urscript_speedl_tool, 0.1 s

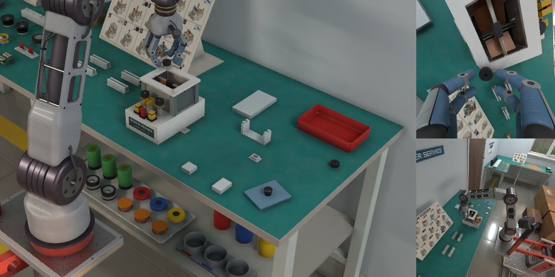R -105 946 1672, -3 100 6, -89 0 -46, 34, tips 19 -25 147, 18 25 146, -18 25 146, -18 -25 147. Base. Camera 1100, 1 59 80, 100 -2 0

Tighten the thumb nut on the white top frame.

speedl(in_tool([0.000, 0.000, 0.000, 0.00, 0.00, 0.00]), a=5)
rq_move(186)
set_thumb([0.000, 0.000, 0.000])
set_index([0.000, 0.000, 0.000])
set_middle([0.000, 0.000, 0.000])
set_ring([0.000, 0.000, 0.000])
set_base([0.000, 0.000, 0.00])
